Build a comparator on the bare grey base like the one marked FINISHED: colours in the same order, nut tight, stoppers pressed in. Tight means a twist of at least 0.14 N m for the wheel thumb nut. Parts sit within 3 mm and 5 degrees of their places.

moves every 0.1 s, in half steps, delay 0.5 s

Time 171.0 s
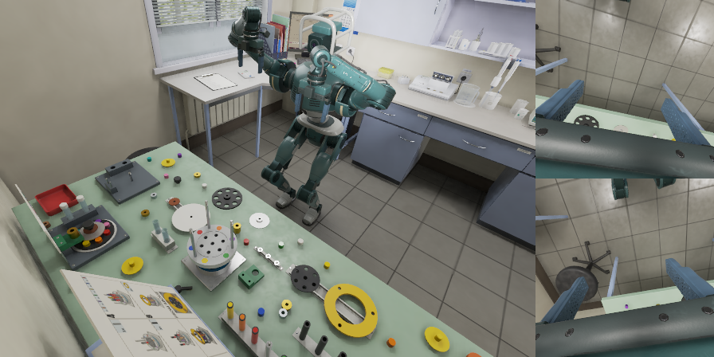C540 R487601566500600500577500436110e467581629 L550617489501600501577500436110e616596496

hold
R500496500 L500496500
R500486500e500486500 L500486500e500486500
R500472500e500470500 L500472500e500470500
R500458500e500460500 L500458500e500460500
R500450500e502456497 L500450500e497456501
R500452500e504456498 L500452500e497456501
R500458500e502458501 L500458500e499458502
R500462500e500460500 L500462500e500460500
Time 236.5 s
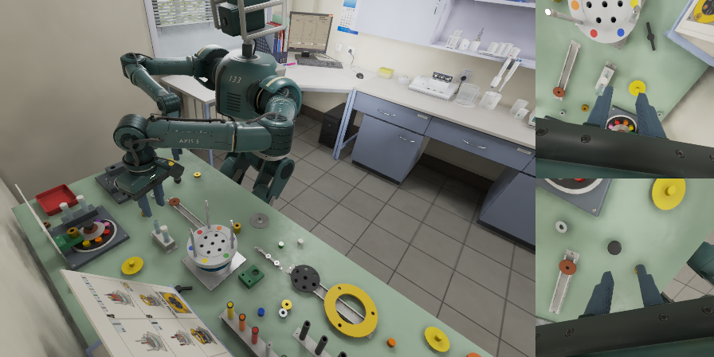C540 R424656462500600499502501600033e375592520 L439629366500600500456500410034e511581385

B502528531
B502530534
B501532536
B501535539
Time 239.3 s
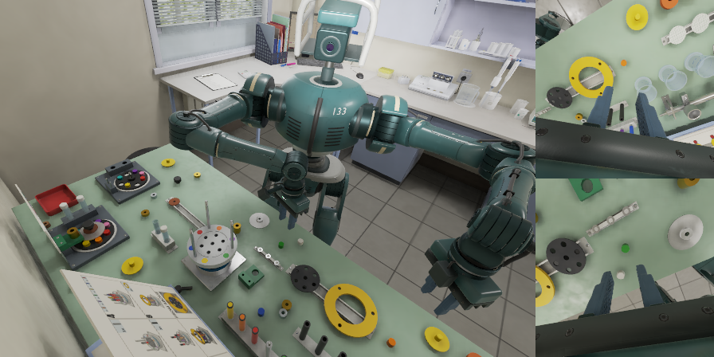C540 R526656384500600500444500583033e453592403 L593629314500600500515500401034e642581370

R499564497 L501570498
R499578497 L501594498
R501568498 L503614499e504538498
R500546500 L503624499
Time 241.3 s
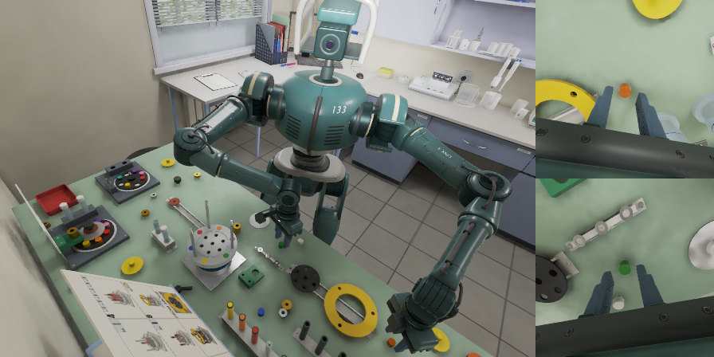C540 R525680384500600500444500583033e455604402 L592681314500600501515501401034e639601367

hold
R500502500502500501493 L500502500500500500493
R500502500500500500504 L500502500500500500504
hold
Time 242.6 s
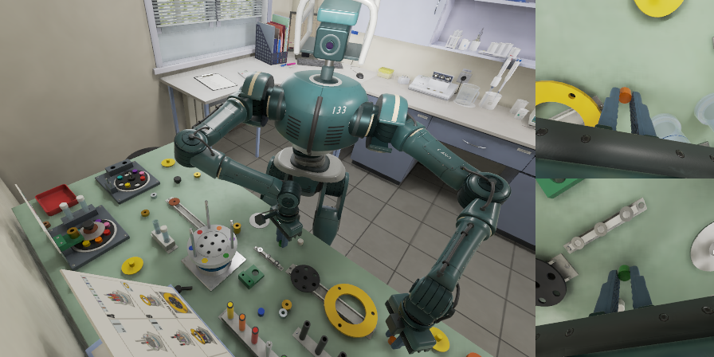C540 R525679383500600500445500584017e455605402 L592679314500600500515500401017e639602367

R473422413499528502500 L500414500
R471424409499530502500 L498444499
R470428411500532500500 L498474499
R471430414500532500500 L500492500
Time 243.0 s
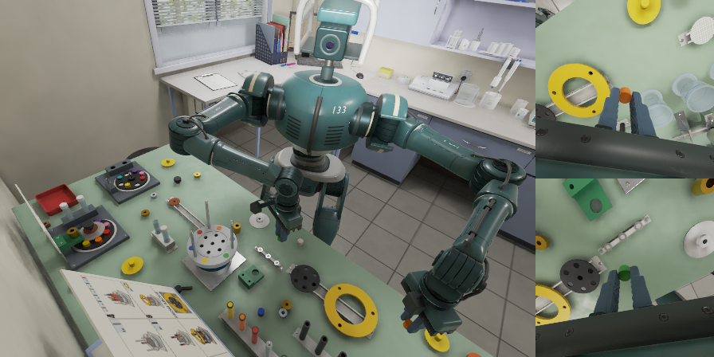C540 R521659373500600500456500590017e453596403 L592652314500600500515500401017e642592369

R474436419499528502500
R478448428499524502500
R483464446497518501500
R489478466497512501500
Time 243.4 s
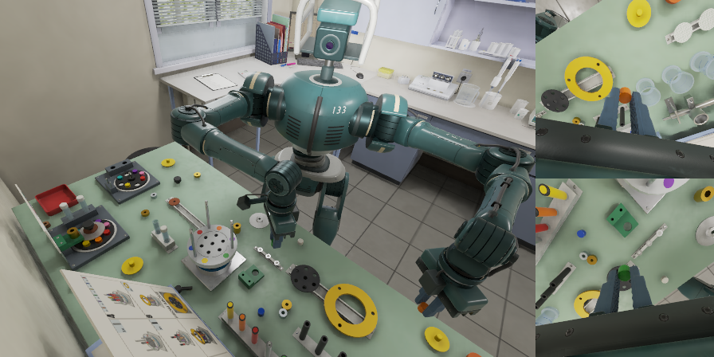C540 R515642354500600500478500597017e456587402 L592635314500600500515500401017e642584370

R494490484499506502500
hold
hold
hold
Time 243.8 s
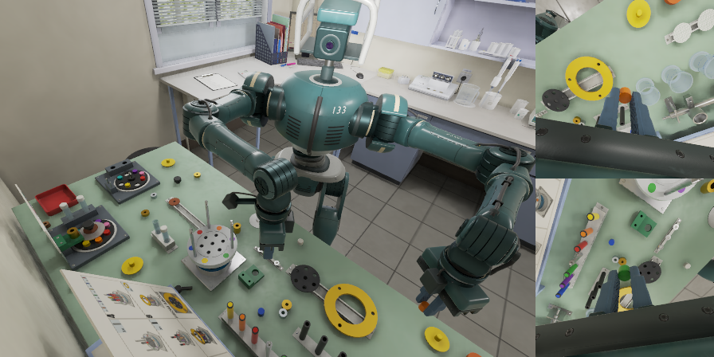C540 R509629337500600501498499600017e465582398 L592635314500600500515500401017e642584370

B500499499
B500496496
B500493491
B499489487
B499485483
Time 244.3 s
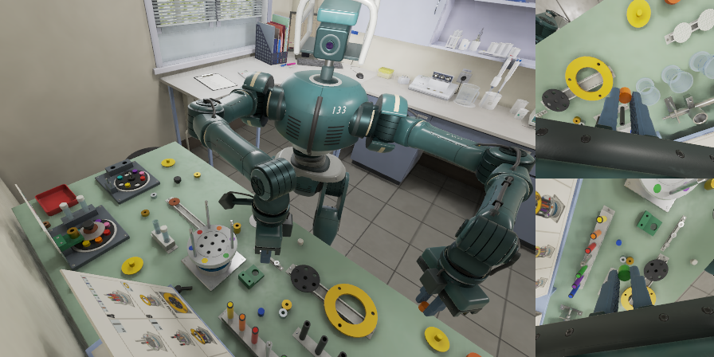C540 R508627334500600500502500600017e468580397 L592635314500600500515500401017e642584370

B499482479
B499479475
B499476471
B499473468
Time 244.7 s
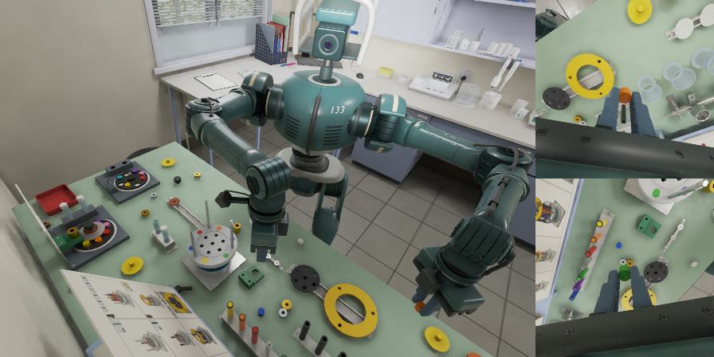C540 R505627335500600500503500600017e466580399 L588635314500600500514500401017e639584369

B498470466
B498468463
B498467460
B498465458
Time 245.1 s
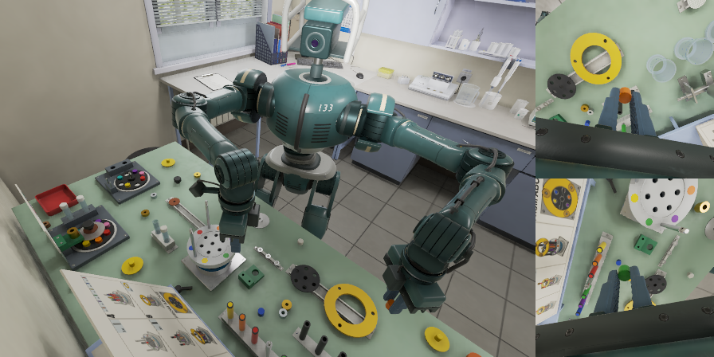C540 R490627341500600500510500600017e455580407 L571635315500600500508500400017e626584366

B498464457
B497463457
R500500500 B497462456
B497462455
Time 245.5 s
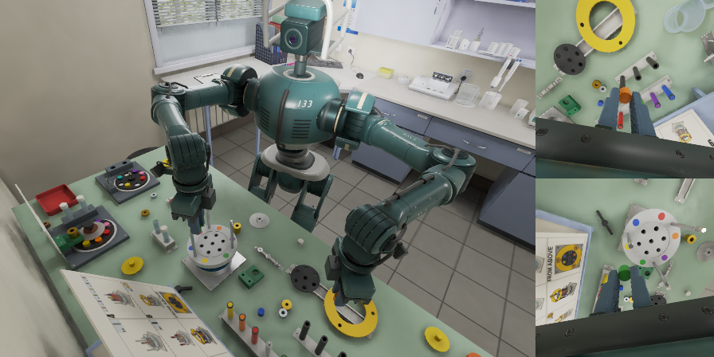C540 R465627353500600500520500598017e437580422 L543635318500600500497500400017e602584364

B498463456
B498464457
B498465458
B498466459
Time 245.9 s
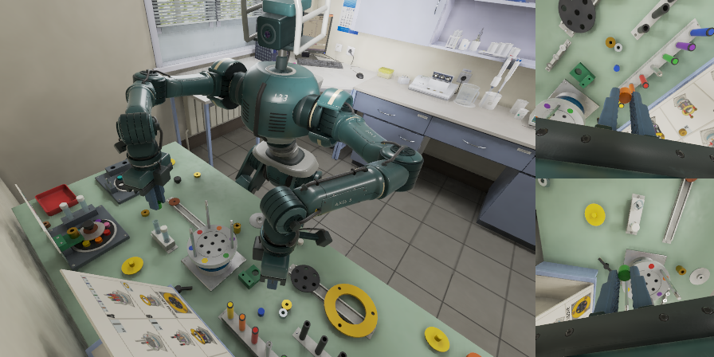C540 R436627372500600500533500594017e417580444 L509635326500600500484500401017e574584364

B498467461
B498469464
B498472467
B498475470
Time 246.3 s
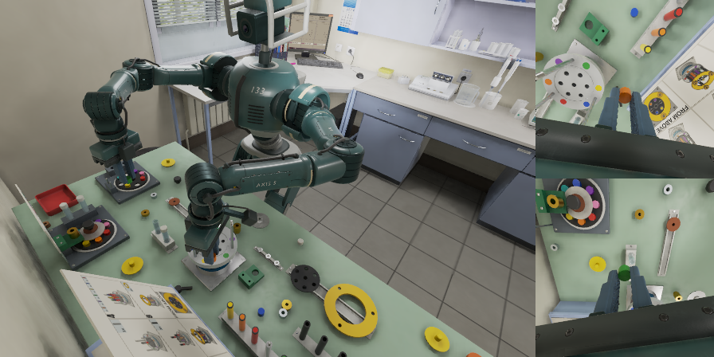C540 R408627395500600500546500589017e400580469 L474635340500600500470500404017e544584368

B499478473
B499480477
B499484481
B500487485
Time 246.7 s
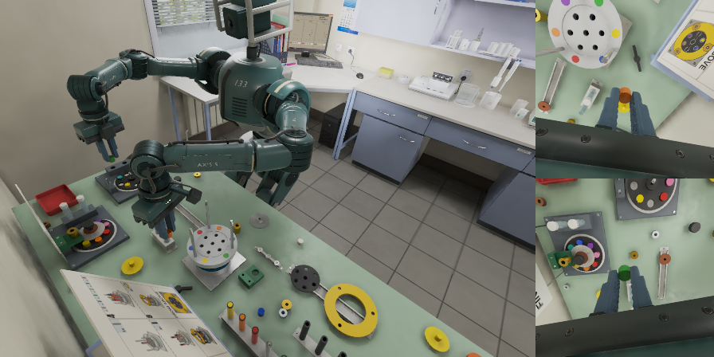C540 R389627415500600500555500584017e388580493 L449635354500600500460500408017e519584375

B500491490
B500495494
hold
hold
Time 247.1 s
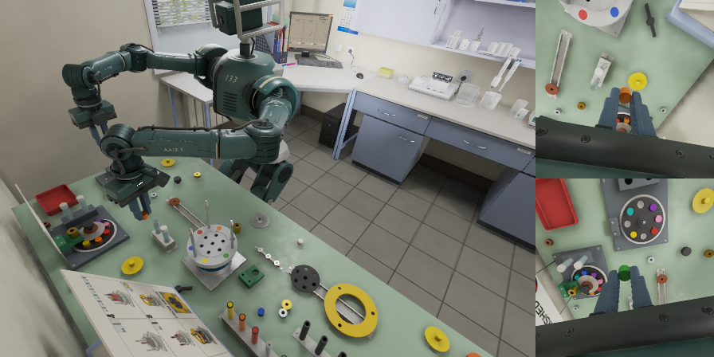C540 R374627436500600500563500578017e381580510 L428635369500600500451500413017e502584382

hold
hold
hold
R493510510 L494502513500492500500
